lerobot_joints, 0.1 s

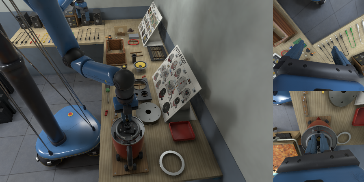R joints 84 17 88 0 -105 36, 128 -673 219, 0 0 -100, 87 -50 0, 16. L joints 12 18 97 0 -114 -3, 520 309 271, 0 0 -100, -16 99 0, 94. Torso joints 827. Base. Camera -157 -1033 841, 49 51 -70, 72 -69 0
{"right_j1.pos": 84.0, "right_j2.pos": 17.2, "right_j3.pos": 87.8, "right_j4.pos": -0.1, "right_j5.pos": -104.9, "right_j6.pos": 35.8, "right_grip.pos": 17, "left_j1.pos": 12.0, "left_j2.pos": 17.7, "left_j3.pos": 96.6, "left_j4.pos": 0.0, "left_j5.pos": -114.4, "left_j6.pos": -2.8, "left_grip.pos": 100, "t1.pos": 827.3, "forward.pos": 0.0, "left.pos": 0.0, "turn_left.pos": 0.0}

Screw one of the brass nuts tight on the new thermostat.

{"right_j1.pos": 84.3, "right_j2.pos": 17.0, "right_j3.pos": 87.6, "right_j4.pos": -0.1, "right_j5.pos": -104.5, "right_j6.pos": 15.1, "right_grip.pos": 17, "left_j1.pos": 11.9, "left_j2.pos": 17.7, "left_j3.pos": 96.7, "left_j4.pos": 0.0, "left_j5.pos": -114.4, "left_j6.pos": -2.8, "left_grip.pos": 100, "t1.pos": 827.3, "forward.pos": 0.1, "left.pos": -0.1, "turn_left.pos": 0.0}
